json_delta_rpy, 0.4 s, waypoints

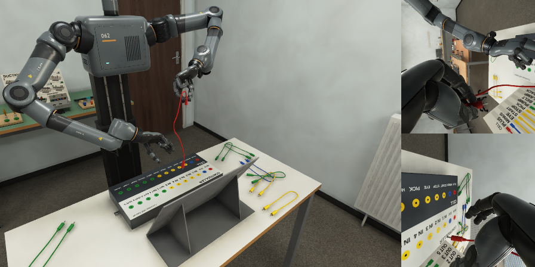R 436 1 188, 67 30 -68, -41 91 -1, 78, tips 17 3 124, 28 96 125, 6 97 124, -13 40 66. L 468 97 439, 67 -32 -67, 43 90 0, 5, tips 17 -35 124, 24 -57 125, 6 -55 126, -14 -42 57. Base. Camera 1216 -447 763, -68 57 -46, 63 77 2

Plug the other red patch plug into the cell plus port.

{"right": {"position": {"x": 7.1, "y": 31.0, "z": -32.8}, "rotation": {"roll": -3.4, "pitch": 0.1, "yaw": 0.0}, "grip": 0.46, "thumb": {"thumb_x": 0.0, "thumb_y": 15.5, "thumb_z": -0.1}, "index": {"index_x": -1.7, "index_y": -18.1, "index_z": 0.0}, "middle": {"middle_x": 0.0, "middle_y": -19.1, "middle_z": 0.0}, "ring": {"ring_x": -0.1, "ring_y": 0.3, "ring_z": -0.2}}, "left": {"position": {"x": 0.5, "y": 0.5, "z": -0.1}, "grip": 0.00, "thumb": {"thumb_x": 0.8, "thumb_y": -11.5, "thumb_z": -3.6}, "index": {"index_x": 0.0, "index_y": 5.1, "index_z": -1.7}, "middle": {"middle_x": 0.0, "middle_y": 5.9, "middle_z": -2.4}, "ring": {"ring_x": 0.2, "ring_y": 0.8, "ring_z": 0.5}}, "base": {"forward": -0.2, "left": 0.0, "turn_left": 0.0}}
